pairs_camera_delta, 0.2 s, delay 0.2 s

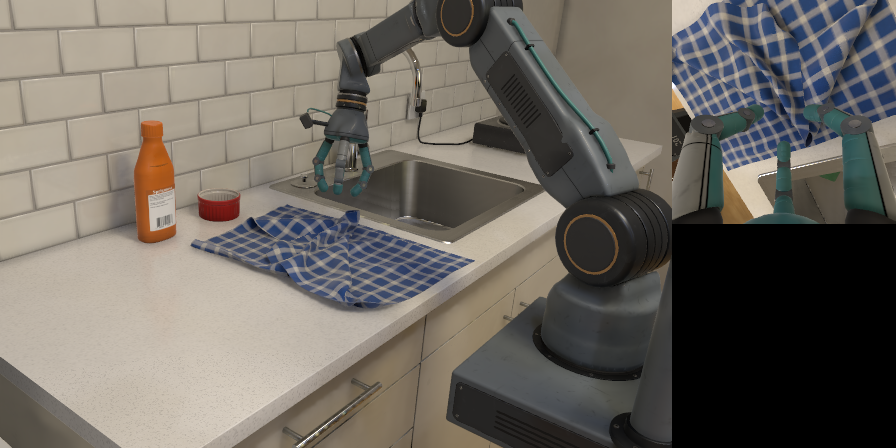R 6 -72 1287, -15 99 7, 6 -7 100, 53, tips 0 -35 147, 29 17 147, -30 17 147. Camera 1412, 5 -93 -36

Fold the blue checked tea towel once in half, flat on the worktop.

position x=-26 y=+14 z=-34 rotation rx=+4.0 ry=+16.8 rz=-8.3 grip=+1 thumb thumb_x=+0 thumb_y=+0 thumb_z=+0 index index_x=-1 index_y=-1 index_z=+0 middle middle_x=-1 middle_y=+1 middle_z=+0
